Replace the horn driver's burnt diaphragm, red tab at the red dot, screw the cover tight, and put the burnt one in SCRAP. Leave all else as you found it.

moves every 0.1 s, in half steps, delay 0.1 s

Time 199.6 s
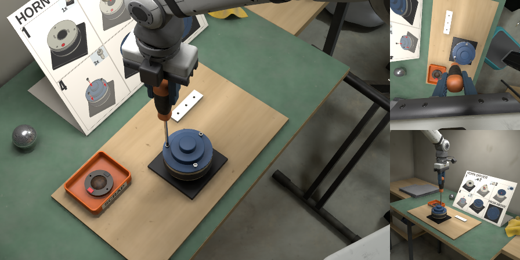C557 R490692389500600500596500473029e557585348

R500506500500484500500
R500508500
R502508501500500500500
hold
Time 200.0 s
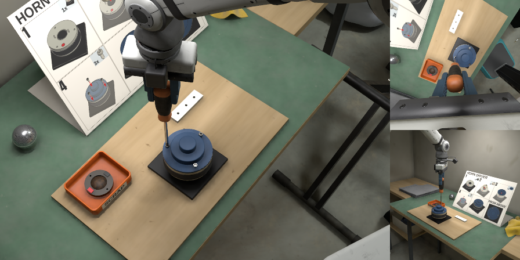C557 R490692389500600500599500486029e557586348

hold
hold
R500506500500548500500
R500506500500596500500
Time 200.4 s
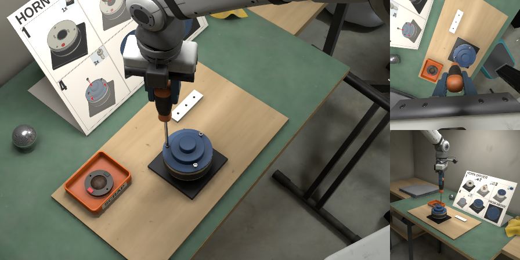C557 R490692389499600500599501485029e557586348

R500506500500624500500
R499506502500628500500
R499506502500628500500
R501506503500628500500
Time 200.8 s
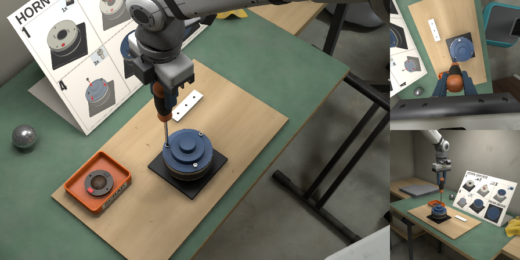C557 R490693388500600501556501417029e557586348

R501506503500628500500
R501506503500628500500
R502506501500628500500
R502506501500628500500
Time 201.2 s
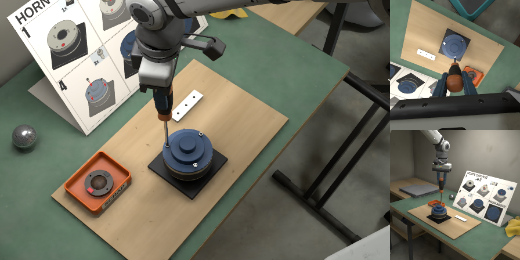C557 R490693388500600500473500404029e557586348

R502506501500628500500
R500506500500628500500
R500506500500628500500
R501506498500628500500
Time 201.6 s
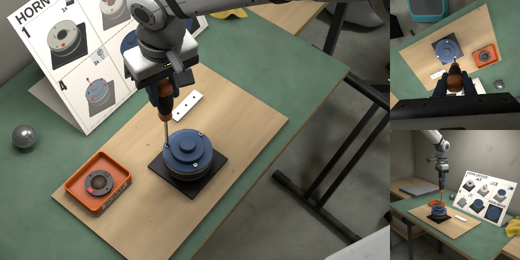C557 R489693389500600500409500459029e557586348

R502506501500628500500
R502506501500628500500
R502506501500628500500
R501506498500628500500
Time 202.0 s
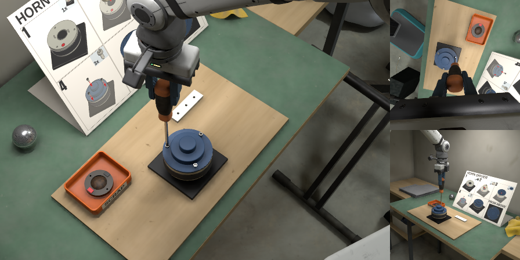C557 R489693389500600499410500543029e557586348

R501506498501628498500
R501506498501628498500
R501506498500628500500
R501504498500620500500
